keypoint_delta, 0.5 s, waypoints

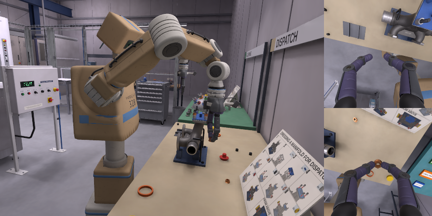R 192 250 672, 0 100 -1, 4 -1 -100, 13, tips 0 -15 146, 0 14 146. L 138 170 1274, 0 100 0, 2 0 -100, 26, tips 0 22 146, 0 -21 147. Base. Camera 523, 1 22 98, 100 -4 0

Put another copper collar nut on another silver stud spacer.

R491420587486500483511501519t500505498i500492497 L500500501500501495500501504t500500500i500500500 B500500500
